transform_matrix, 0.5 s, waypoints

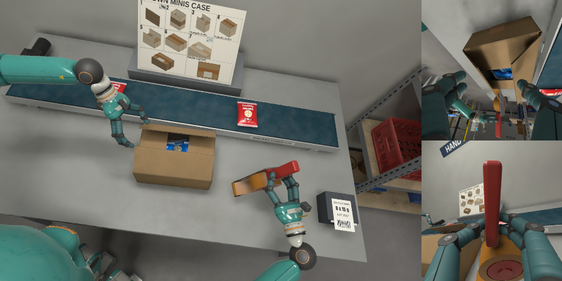R 652 -396 1026, 73 68 1, 67 -71 -24, 15, tips 0 -17 145, 12 17 146, -12 15 146. L 526 66 1005, 0 -55 -84, 99 13 -9, 90, tips 0 54 146, 12 -53 147, -12 -52 147. Base. Camera 273 -286 1745, 44 16 -88, 53 -84 11
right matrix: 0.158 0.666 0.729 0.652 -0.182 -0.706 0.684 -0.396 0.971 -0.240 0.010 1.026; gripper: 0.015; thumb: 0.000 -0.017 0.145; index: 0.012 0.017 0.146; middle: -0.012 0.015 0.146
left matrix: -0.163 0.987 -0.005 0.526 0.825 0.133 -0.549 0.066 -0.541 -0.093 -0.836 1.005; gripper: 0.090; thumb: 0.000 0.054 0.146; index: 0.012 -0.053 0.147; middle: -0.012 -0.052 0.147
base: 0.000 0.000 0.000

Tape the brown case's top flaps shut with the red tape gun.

right matrix: 0.469 0.255 0.846 0.750 -0.663 -0.532 0.527 -0.393 0.584 -0.807 -0.080 0.984; gripper: 0.001; thumb: 0.000 0.010 0.131; index: 0.012 -0.007 0.135; middle: -0.012 -0.008 0.134
left matrix: -0.163 0.987 -0.002 0.545 0.824 0.135 -0.550 0.027 -0.543 -0.092 -0.835 0.981; middle: -0.012 -0.053 0.147
